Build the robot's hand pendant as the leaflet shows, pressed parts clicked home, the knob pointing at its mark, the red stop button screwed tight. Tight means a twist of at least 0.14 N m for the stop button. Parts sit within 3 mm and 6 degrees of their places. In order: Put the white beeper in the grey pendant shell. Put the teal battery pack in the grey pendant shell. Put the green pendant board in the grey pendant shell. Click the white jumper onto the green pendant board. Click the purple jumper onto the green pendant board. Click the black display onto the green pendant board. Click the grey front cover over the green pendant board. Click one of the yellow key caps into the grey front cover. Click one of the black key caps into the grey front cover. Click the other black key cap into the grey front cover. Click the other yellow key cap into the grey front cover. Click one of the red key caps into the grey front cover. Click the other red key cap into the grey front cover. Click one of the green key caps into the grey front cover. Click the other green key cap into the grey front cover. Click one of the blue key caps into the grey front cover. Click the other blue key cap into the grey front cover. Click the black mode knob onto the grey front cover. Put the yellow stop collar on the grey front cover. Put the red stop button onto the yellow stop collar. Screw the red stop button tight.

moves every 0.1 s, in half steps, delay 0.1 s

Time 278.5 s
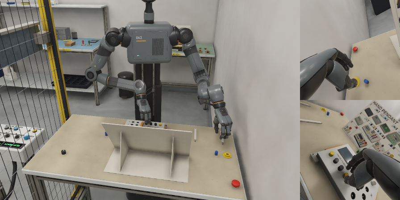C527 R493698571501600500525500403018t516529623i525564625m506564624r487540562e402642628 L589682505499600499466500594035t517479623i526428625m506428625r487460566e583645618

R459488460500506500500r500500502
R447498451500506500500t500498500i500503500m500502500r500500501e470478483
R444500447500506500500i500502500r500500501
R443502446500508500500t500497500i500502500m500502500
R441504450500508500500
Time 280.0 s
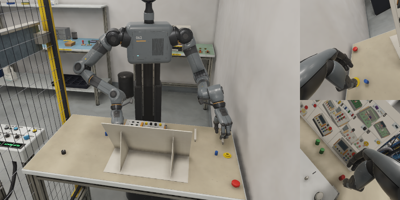C527 R456698534501600500508500400035t517521623i526573625m506572624r487540567e388629618 L589682505499600499466500594035t517479623i526428625m506428625r487460566e583645618

R500500500
hold
hold
R503506503
R504512506
R502520505
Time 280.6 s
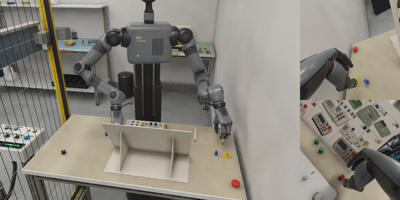C527 R455699534501600500508500400035t517521623i526573625m506573624r487540567e388629618 L589682505499600499466500594035t517479623i526428625m506428625r487460566e583645618

R501526503t500502500i500497500m500497500
R502530501i500498500m500499500e508508497
R499530502t501509499i500495499m500496499r500500498
R500524500t500500501i500499500m500499500r500500501
R502518501t500506499i500496499m500496499r500500499
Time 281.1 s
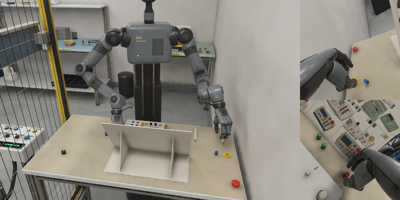C527 R456707534501600500508500400027t517526623i526569624m506570624r487540566e390632618 L589682505499600499466500594035t517479623i526428625m506428625r487460566e583645618

R502510501t499498500i500501500m500501500r500500501
R502506501t500498500m500501500
Ri500502501m500501501
hold
Rt500502500i500499500m500498500
Rt500504500i499495500m500495500
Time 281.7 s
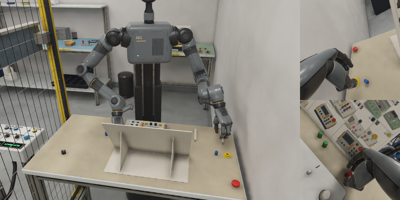C527 R456709534501600500508500400029t517524623i526570625m506570625r487540567e391633618 L589682505499600499466500594035t517479623i526428625m506428625r487460566e583645618

Rm500495500
Rt500504500i500495500m500495500
Ri499494500m500495500
Rt500503500i499495500m500495500
Rt500503500i499494500m500495500
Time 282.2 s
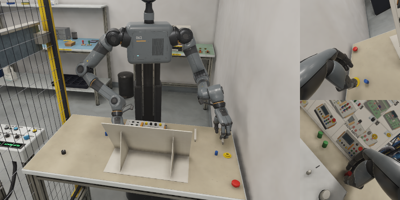C527 R456709534501600500508500400016t517529623i525562625m506562625r487540567e391633618 L589682505499600499466500594035t517479623i526428625m506428625r487460566e583645618

Rt500503500i499494500m500495500
Rt500503500i499494500m500495500
Rt499499500i499494499m500500499
Rt500507498i500496498m500497498r500500499
Rt501515495i500495497m500494496r500500497
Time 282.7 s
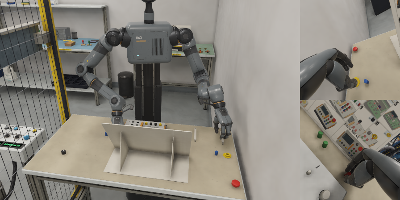C527 R456709534501600500508500400010t517530624i524554625m506558625r487540567e391633618 L589682505499600499466500594035t517479623i526428625m506428625r487460566e583645618

Rt502516495m500493497
Rt502514496i500494498r500500497
Rr500500497
Rr500500497
Rr500500497
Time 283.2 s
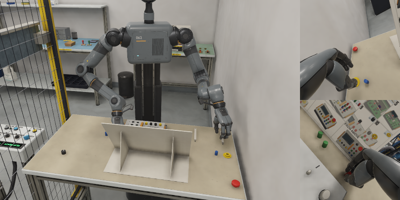C527 R456709534501600500508500400007t518533623i524555624m506558624r487540562e391633618 L589682505499600499466500594035t517479623i526428625m506428625r487460566e583645618

hold
Rr500501497
hold
hold
R500494500t501512496r500501499
R500488500
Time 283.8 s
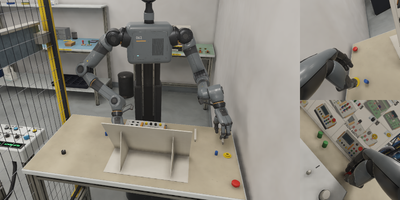C527 R456709534501600500508500400006t518533623i524555625m506558624r487541558e391633618 L589682505499600499466500594035t517479623i526428625m506428625r487460566e583645618

R500484500
R501478498
R500464500
R505452504
R517456521
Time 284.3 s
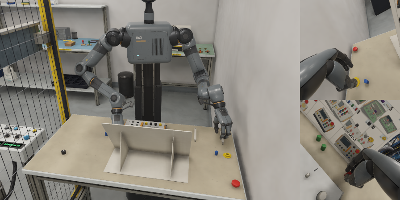C527 R456703534501600500508500400006t518533623i524555625m506558624r487542557e390631618 L589682505499600499466500594035t517479623i526428625m506428625r487460566e583645618

R531466540
R541480551e504508515
R545490552t500513496i499493497m500492497r500501499
R544498554t500512496
R541502555
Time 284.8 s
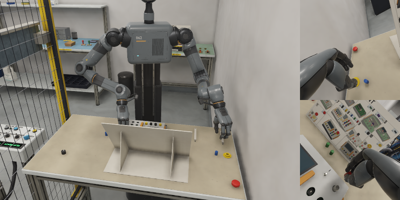C527 R464695544501600500508500400006t517533623i524555624m506558624r486542557e390632621 L589682505499600499466500594035t517479623i526428625m506428625r487460566e583645618

R539502554i500494498
R539502554
R536506548e517514516
R530512537
R517514521
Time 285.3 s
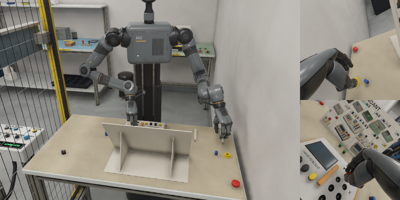C527 R475696559501600500508500400006t517533623i524554624m506557625r486543556e394636628 L589682505499600499466500594035t517479623i526428625m506428625r487460566e584645618

R508514506
R502512501
R500510500
R499508502
R500504500
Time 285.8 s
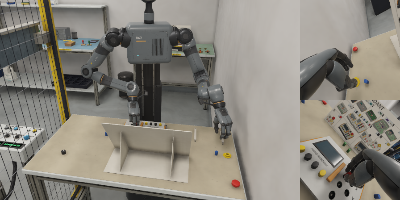C527 R477699562500600500508500400006t517533623i524554624m506557625r486543556e396638629 L589682505499600499466500594035t517479623i526428625m506428625r487460566e584645618

R500502500
hold
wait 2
R500500500
R501502498
hold
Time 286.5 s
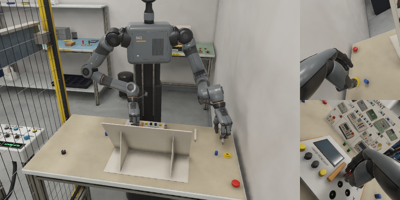C527 R477700562501600500508500400006t517533623i524554624m506557625r486543556e396638629 L589682505499600499466500594035t517479623i526428625m506428625r487460566e584645618

R500504500
hold
R498504499
hold
hold
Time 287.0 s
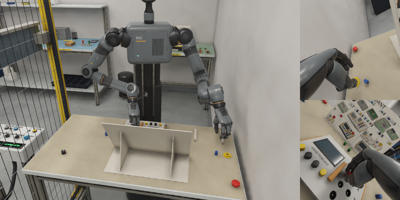C527 R477701561501600500508500400006t517533623i524554624m506557625r486543556e397638629 L589682505499600499466500594035t517479623i526428625m506428625r487460566e584645618

hold
R499502502
R500504504
hold
R502502501
R500504500
R500504500
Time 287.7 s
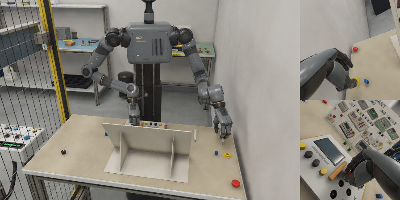C527 R477702562501600500508500400006t517533623i524554624m506557625r486543556e397638630 L589682505499600499466500594035t517479623i526428625m506428625r487460566e584645618

R500506500t501513496m500492496
R500508500t502515495i500493497m500491495
Rt502518494i499492497m500490495
Rt501512496i500495498m500492496
Rm500493497
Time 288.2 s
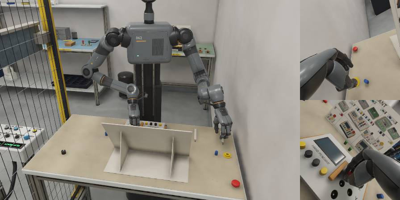C527 R477703562501600500508500400006t518533623i524554624m506557624r486543556e397639630 L589682505499600499466500594035t517479623i526428625m506428625r487460566e584645618

hold
Rt501515495i500494498m500492496
R500502500t501517494i499493497m500490495
R500504500t501518494
R499506502
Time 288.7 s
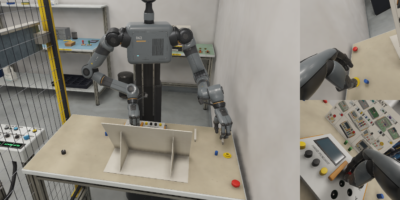C527 R477703562501600500508500400006t518533623i524554624m506557624r486543556e397639630 L589682505499600499466500594035t517479623i526428625m506428625r487460566e584645618

R499508502t501520493i499491497m500489495
R498510499t502523491i499490496m500488494
R498510499t502525490i499489495m500486493
R497510501
hold
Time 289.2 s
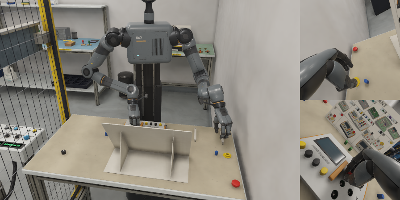C527 R477703562501600500508500400005t518534623i524553624m506557624r486543556e397639630 L589682505499600499466500594035t517479623i526428625m506428625r487460566e583645618

hold
R497504501
R499500502
R499496502
R499492502
R500492500t501519494i499493498m500489495
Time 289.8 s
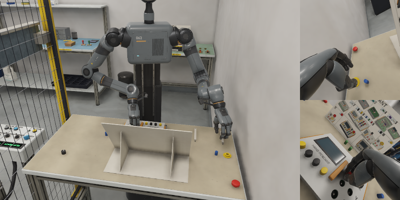C527 R477703562501600500508500400005t517534623i524554624m506557624r486543556e397639630 L589682505499600499466500594035t517479623i526428625m506428625r487460566e583645618

Rt501520493i499492497m500488494
Rt501517494i499493497m500489495
hold
Rt500513496i500494498m500492496
Rt500504499i500498500m500497499
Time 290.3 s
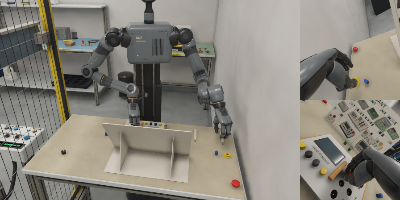C527 R477702562501600500508500400005t518534623i524554624m506557625r486543556e397638630 L589682505499600499466500594035t517479623i526428625m506428625r487460566e584645618

Rt500499500i500501500m500501500
Rt500499500m500501500
Rt500499500i500502500m500502500
Rt500498500i500502500m500502500
Rt500497500i500503500m500503500
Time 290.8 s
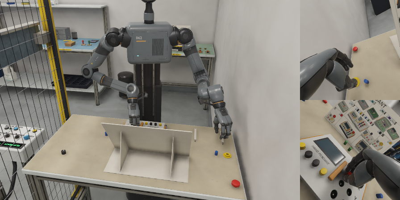C527 R477702562501600500508500400010t517532623i524556624m506560625r486543556e397638630 L589682505499600499466500594035t517479623i526428625m506428625r487460566e584645618

hold
Rt500500499i500505500r500499504
R499502502t500502500r500497506
R497504501r500497507
Rr500499505
